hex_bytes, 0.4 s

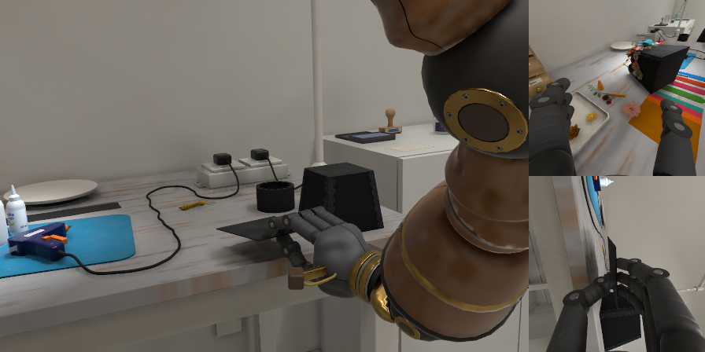R 19 242 702, -61 -9 79, 5 -100 -8, 0, tips 0 -9 144, 23 6 146, 0 5 146, -23 4 146. L -845 158 570, 43 28 86, 87 14 -48, 126, tips 0 76 145, 23 -74 147, 0 -74 147, -23 -74 147. Camera 1038, -1 22 98, 100 5 0

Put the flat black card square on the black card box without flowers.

5FEB238867FA6D87F7FFB800800800800800800800800800800800800800800800800800800000800800800800800800800800800800800800
